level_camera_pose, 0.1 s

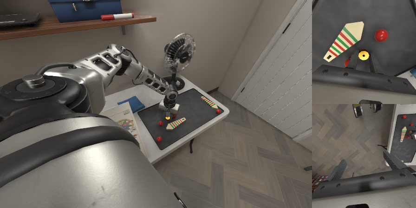R 338 129 57, 0 100 0, -66 0 75, 110. L 75 570 434, 0 100 0, -92 0 40, 31. Base. Head 49 46. Camera 1330, 0 72 70, 100 0 0
R585532264500600500434500575110 L519643358500600500408500540031 B500500500 E500500

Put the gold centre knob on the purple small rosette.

L519643359500600500408500540000
